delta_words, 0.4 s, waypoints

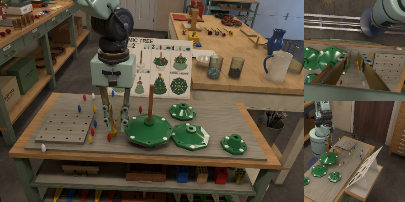R -89 490 636, 2 100 0, -100 2 7, 28. Camera 613, 3 52 85, 100 -6 0

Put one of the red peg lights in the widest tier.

R left 34 down 34 away 22 cw 3 tipleft 1
